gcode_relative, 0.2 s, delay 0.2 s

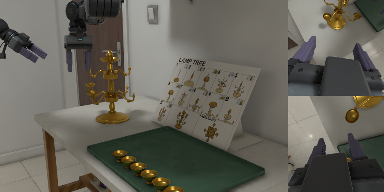R 222 -15 251, -4 4 -100, 73 -68 -5, 57. L 309 238 275, 24 -77 -59, -95 -30 0, 94. Base. Camera -828 -702 450, 90 36 -25, 37 -93 -2

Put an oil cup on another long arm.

T1 G91 G1 X-14.3 Y-9.5 Z-20.2 A3.8 B1.2 C3.3 S57.1
